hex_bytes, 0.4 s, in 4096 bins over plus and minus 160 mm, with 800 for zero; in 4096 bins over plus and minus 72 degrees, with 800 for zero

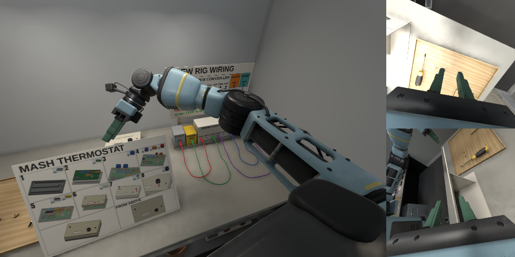R -264 261 317, -54 63 -56, -29 48 83, 40. L -674 339 92, 0 100 -1, -91 -1 -42, 30. Base. Head -25 36. Camera 554, 0 59 81, 100 0 0

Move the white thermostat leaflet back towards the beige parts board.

6395F6500800800800A3A800800800800800800BA2800800800800800
